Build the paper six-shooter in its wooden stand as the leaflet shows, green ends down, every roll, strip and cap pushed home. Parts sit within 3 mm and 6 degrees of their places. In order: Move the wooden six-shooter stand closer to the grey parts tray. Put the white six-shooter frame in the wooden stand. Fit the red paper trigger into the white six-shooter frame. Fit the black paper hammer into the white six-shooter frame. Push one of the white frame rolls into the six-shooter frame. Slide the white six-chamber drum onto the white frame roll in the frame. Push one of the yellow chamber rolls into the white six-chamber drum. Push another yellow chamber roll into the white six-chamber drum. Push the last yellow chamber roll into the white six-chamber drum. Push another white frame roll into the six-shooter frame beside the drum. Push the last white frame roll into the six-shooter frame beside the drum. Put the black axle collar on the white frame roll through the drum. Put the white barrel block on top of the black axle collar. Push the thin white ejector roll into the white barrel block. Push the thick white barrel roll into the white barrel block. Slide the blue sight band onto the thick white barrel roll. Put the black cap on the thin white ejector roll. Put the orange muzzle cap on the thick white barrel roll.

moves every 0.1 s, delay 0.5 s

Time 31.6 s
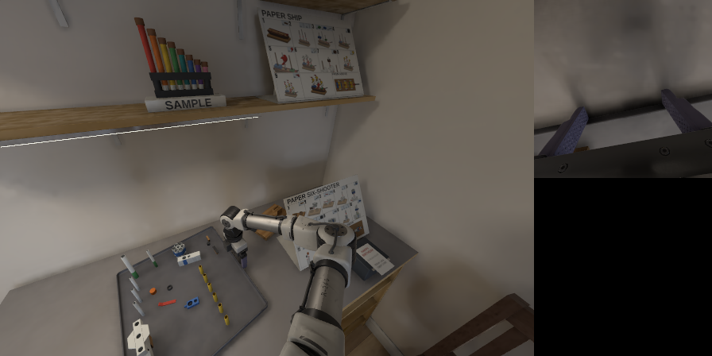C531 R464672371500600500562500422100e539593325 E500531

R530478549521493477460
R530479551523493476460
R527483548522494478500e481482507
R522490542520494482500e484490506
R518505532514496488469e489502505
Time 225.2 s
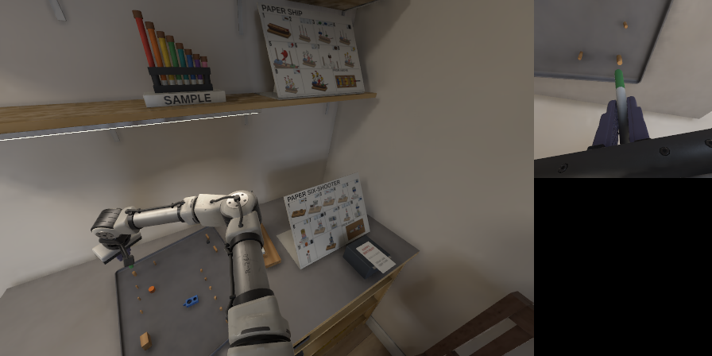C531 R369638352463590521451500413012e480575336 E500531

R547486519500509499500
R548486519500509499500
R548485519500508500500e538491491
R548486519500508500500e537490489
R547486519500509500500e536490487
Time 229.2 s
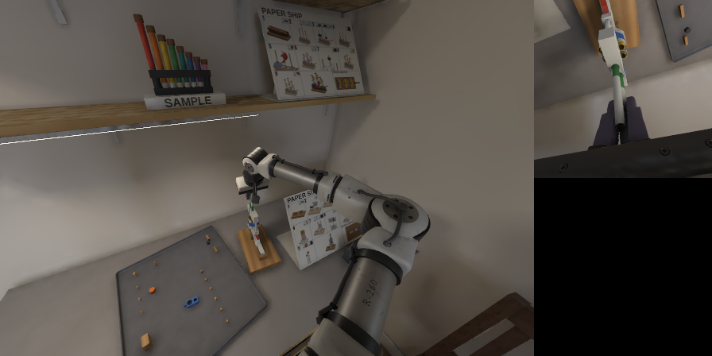C531 R479610397484590541407501464011e554561312 E500531

hold
hold
hold
hold
hold
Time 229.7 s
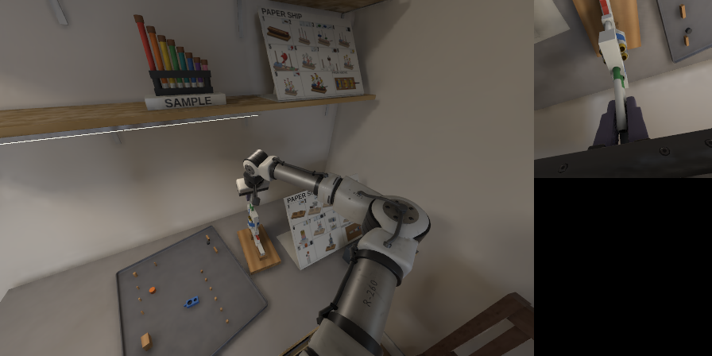C531 R479612397484590541407501464011e555562312 E500531

R500501501500500500514
R500501501500500500507
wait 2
R500500499
R504497488
R509495476
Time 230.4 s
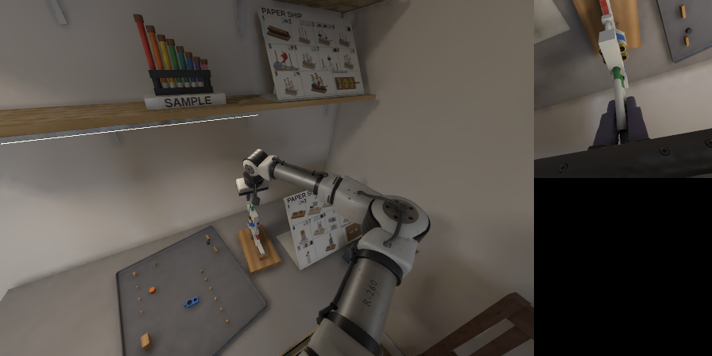C531 R479612397484590541407501464011e554561312 E500531

R510496467499502500500e516490480
R507500463496505499518
R497508463492512498500
R485517464488518497500
R477524465484523497500e475489521
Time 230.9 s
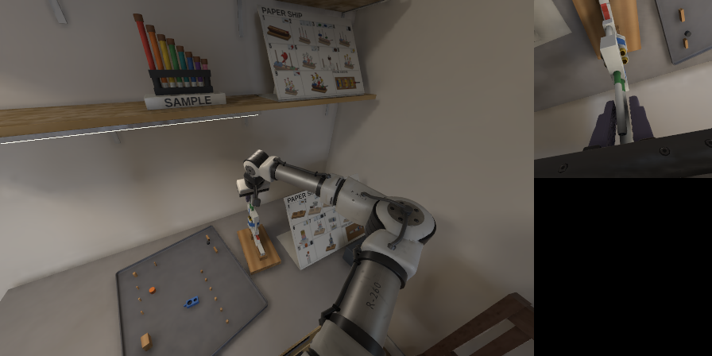C531 R480611394485590541407501464018e556561311 E500531

R475527465482526498500e472494524
R472527464482527500500e472502525
R469526464482526502500e476509523
R468526464482526504500e480514520
R468526464483527505500e485518516
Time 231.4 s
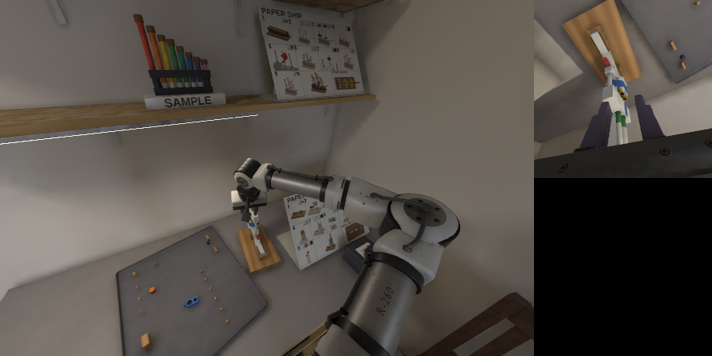C531 R478615375495595531401500484036e558556306 E500531

R468526465484527507500e490523513
R467526465484527509500e496525509
R466525465485527511500
R465524466487526512500
R467523468489525513500
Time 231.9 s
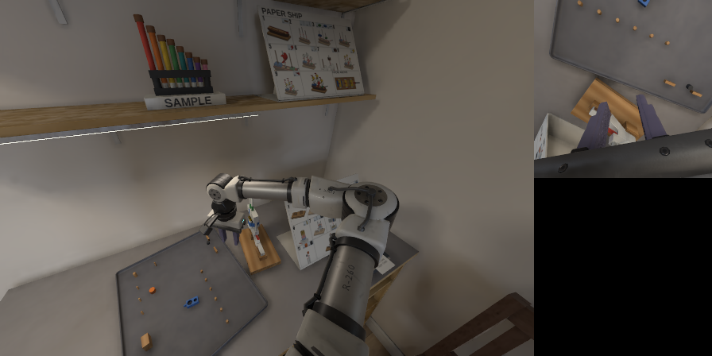C531 R462630355499600499406500534036e545558318 E500531

R470524470490524513500
R476525478493519511500e508526497
R483526486496513508500
R491525493498507505500
R497521497499503502500
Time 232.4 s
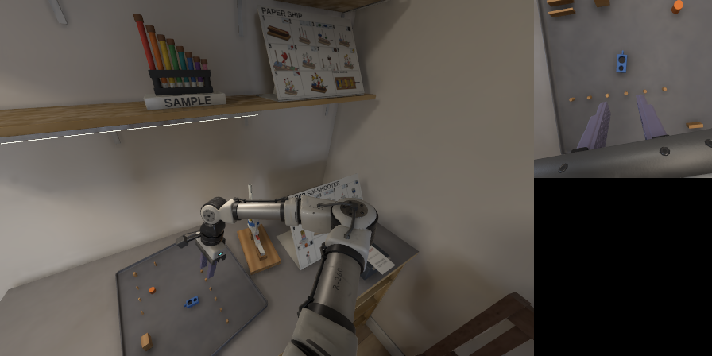C531 R443644336475594478434500575036e543572323 E500531

R499512500
R500504500
hold
hold
R501509502501499500492e498503501
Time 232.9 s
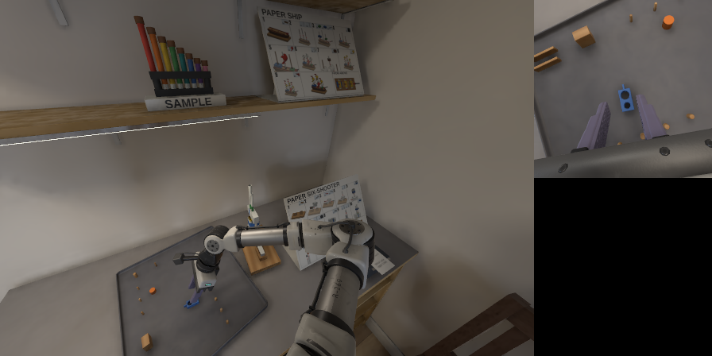C531 R434658328456587478455500589036e546586322 E500531

R502519503e498506501
R502521502
R500518501
R500511500
R500504500
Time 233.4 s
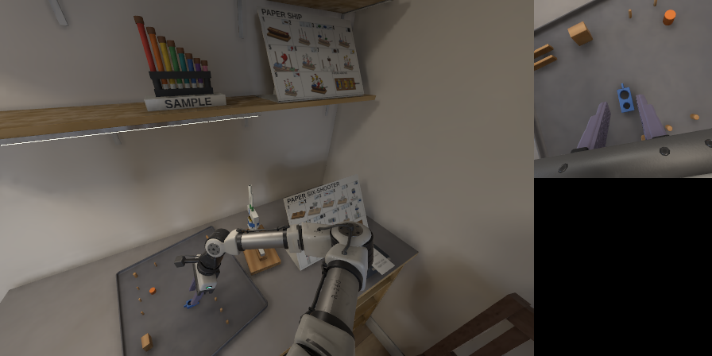C531 R434660328456587478456500590036e546588322 E500531

hold
R500500500500500500488
hold
hold
hold
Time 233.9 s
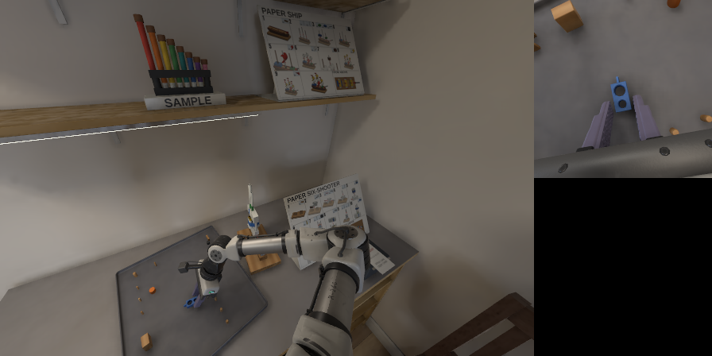C531 R434668328456587478455500589028e545591322 E500531

R500500500500500500494
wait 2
R500487500500499500500
R501473501500496500500
R507463502500487500500
R514460504500478500500e502484500
R520463506500469500500e496488503
R525469508499463500500e491491506
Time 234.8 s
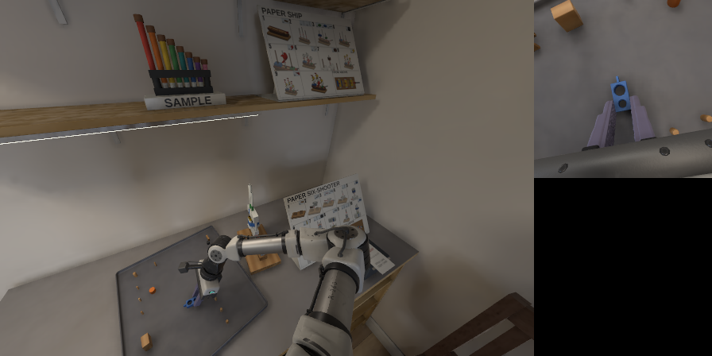C531 R434668328456587478455500589020e545592322 E500531

R526473509499460500500
R526474509500459500500
R525474509500459499500
R525475511500460499500e479483511
R524475513500460499500e479480510
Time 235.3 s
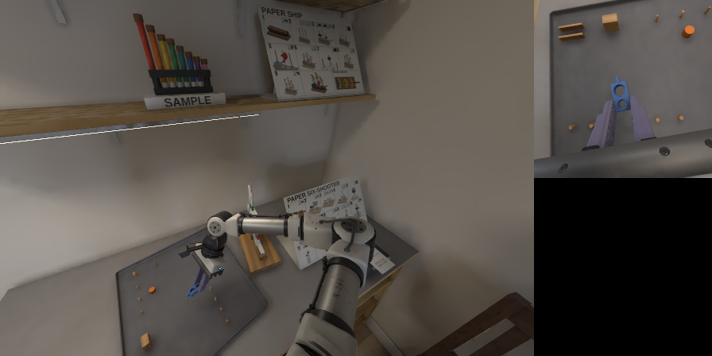C531 R441648330467587464425499566020e546585322 E500531

R523476515500459499500e480468507
R522476516500459499500e477449503
R521476517500460499500e479448499
R521476518500461500500e485466498
R520477519500460500500e492481498
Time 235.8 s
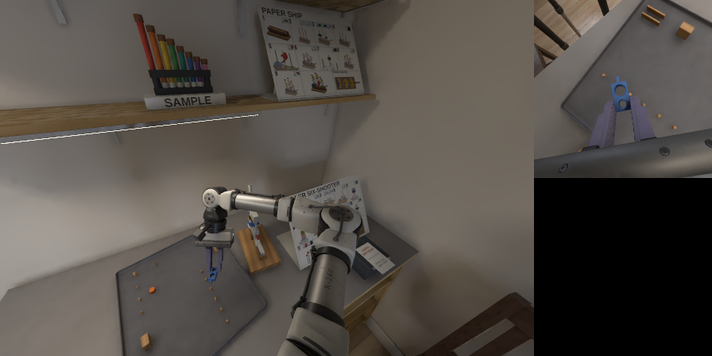C531 R455634336500587451400499498020e538579326 E500531

R518478520500460500500e497487497
R516479521500460499500e499487496
R515480522500460499500e504488494
R514481523501460500500e508488492
R513481524500460500500e513488490
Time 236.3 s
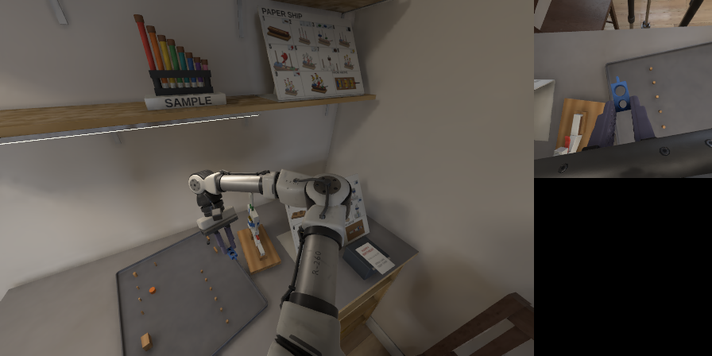C531 R467621345534587464429499430020e528558328 E500531

R512481524500460500500e516489488
R510482524500461500500e519491486
R509482524500461500500e522493485
R507482525500460500500e525501486
R505483525501460500500e528507486
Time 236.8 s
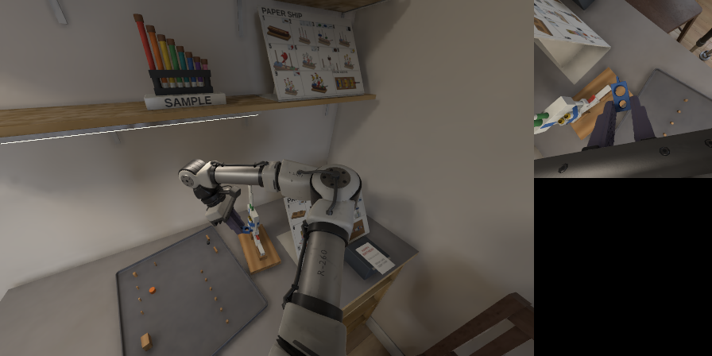C531 R475610357549587498496500400020e529551325 E500531

R504484525501460500500e528510485
R504484524500460500500e528509483
R503485524500460500500e526511484
R501485524500460500500e524515486
R501485524500460500500e520520490
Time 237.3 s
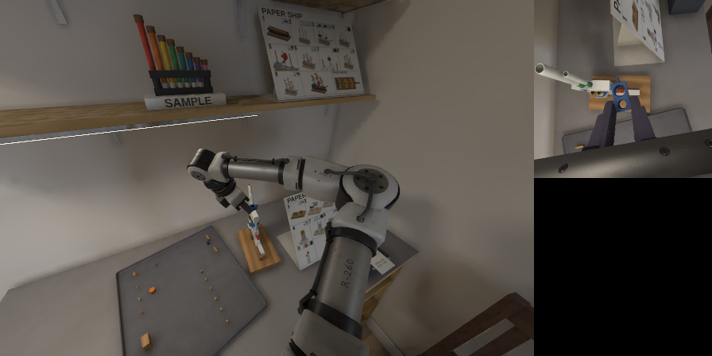C531 R480600370538587531565499424020e540548318 E500531

R501486523500461500500e516521493
R500488519501466501500e510518497
R499492515501473500500e505514500
R499502509500483500500
R499510504500493500500
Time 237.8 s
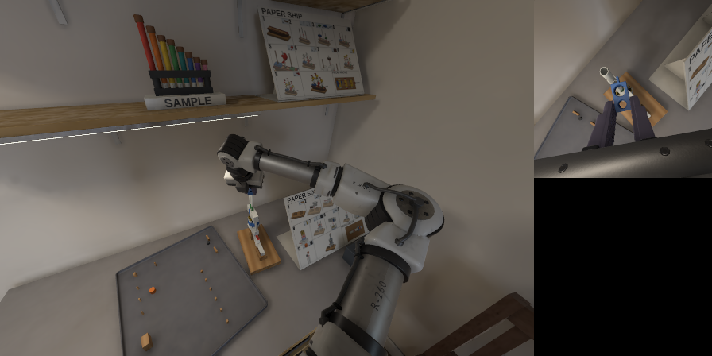C531 R482592383506587549599499488020e554554310 E500531

R500509501500498500500
hold
hold
hold
R500501500
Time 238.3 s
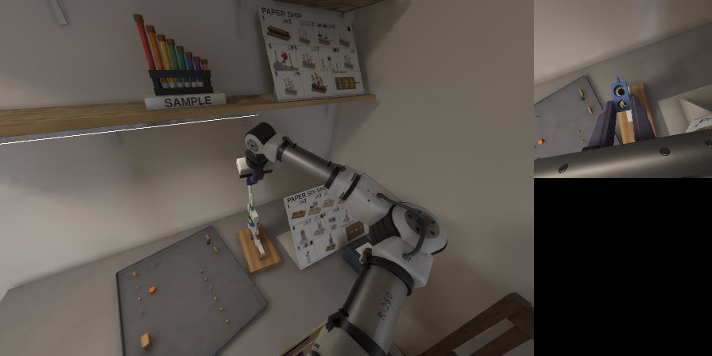C531 R482589391482587546593500536020e559563308 E500531

R499503500
R499505500
R499506501
R500506501
R500505500
R500505500
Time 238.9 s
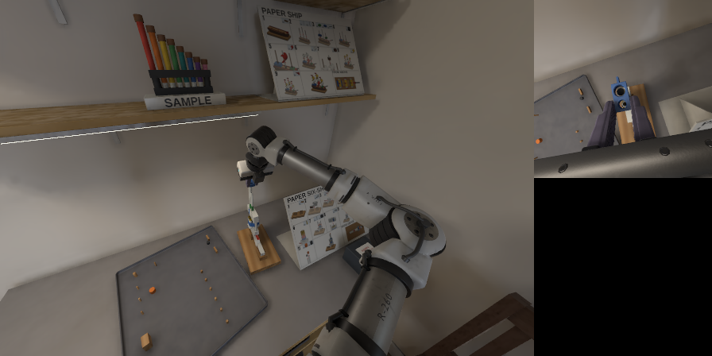C531 R482590391482587546593500537020e559564308 E500531

R500506500
R500506500
R500505500
R500505500
R500506500
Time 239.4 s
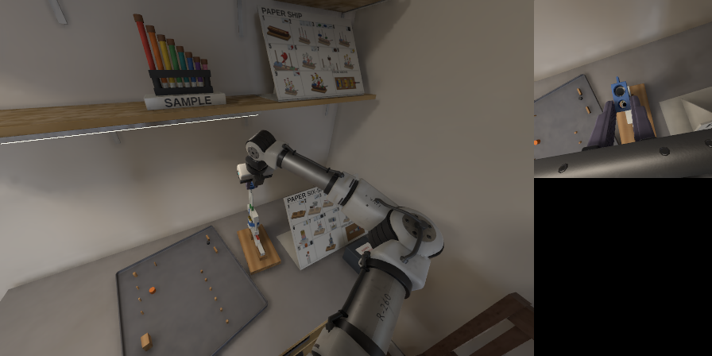C531 R481593391482587546593500537020e559566309 E500531

R500506500
R500506500
R500506500
R500506500
R500505500
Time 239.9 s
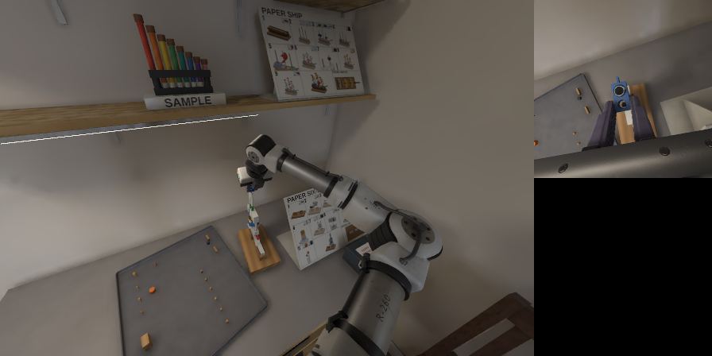C531 R481596391482587546593500537020e560568309 E500531

hold
hold
R500500500
hold
R500502500
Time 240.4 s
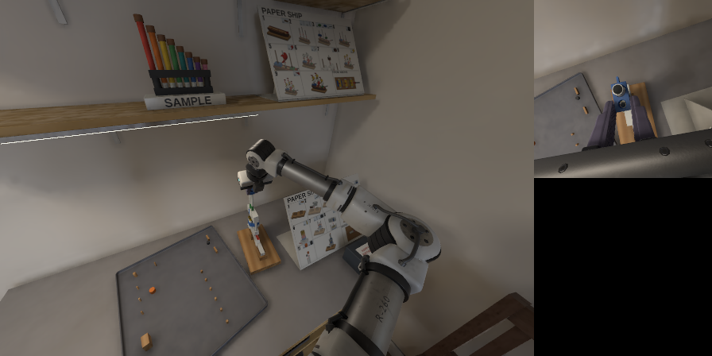C531 R481600391482587546593500537020e560570309 E500531

R500509500e501501499
R500517500e502506499
R501523500e503511499
R501525500e503513499
R501525500e502511499
R500524499
R500521499
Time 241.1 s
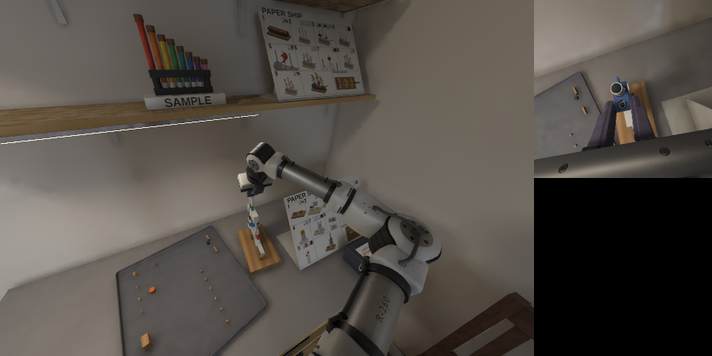C531 R481603392482587546593500537020e560570309 E500531

R501517500
R501510500
R500503500
hold
hold
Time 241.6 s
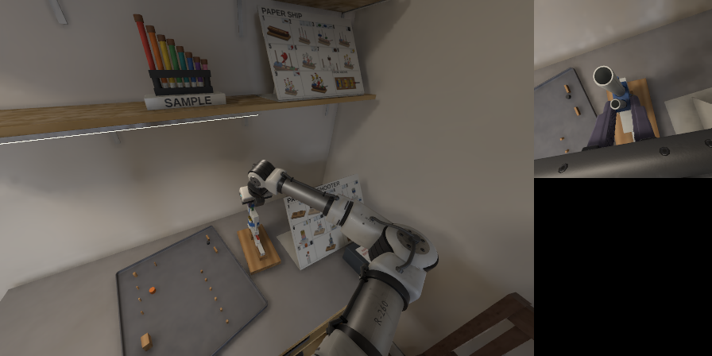C531 R481616391482587546593500537020e562577308 E500531

R500500500
R500501500
R500503500
R500505500
R500505500
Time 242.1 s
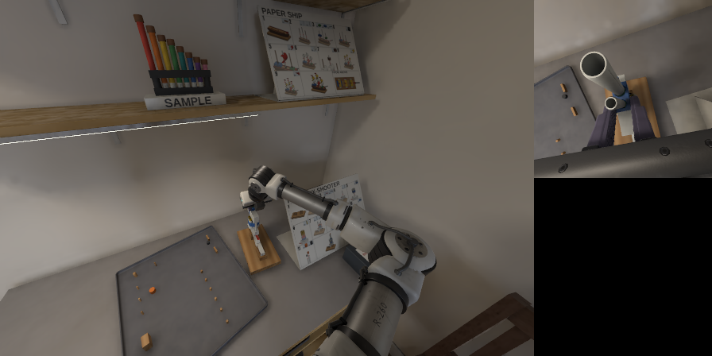C531 R482619391482587546593500537020e562579308 E500531

R500503500
R500500500
hold
hold
hold
hold
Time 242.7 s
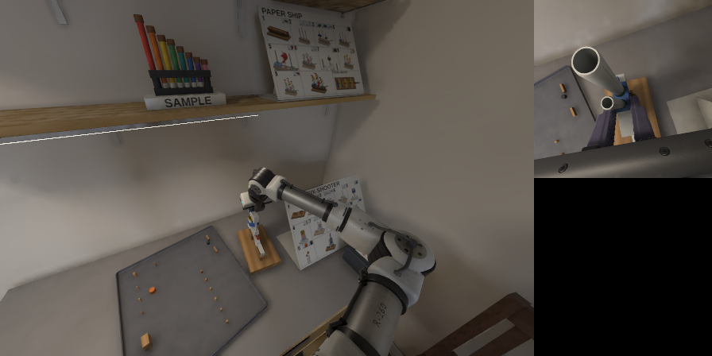C531 R482621391482587546593500537020e562580308 E500531

hold
R500500500500500500515
R500500500500500500505
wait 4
R501498497
R504493487
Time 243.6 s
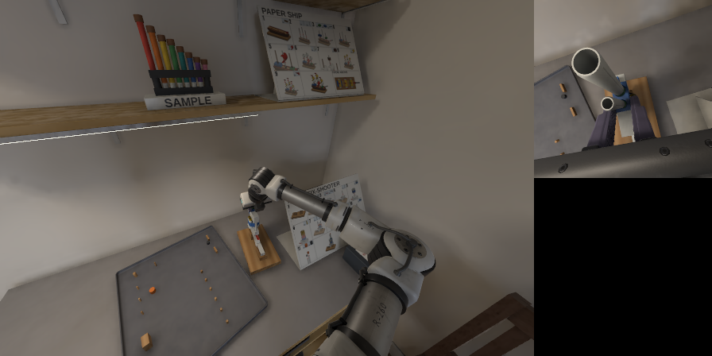C531 R482621391482587546593500537020e562580308 E500531

R505489481
R503490483
R496496489500502500504
R482503497501504500500
R469508501501505500500
R460513502501507501500
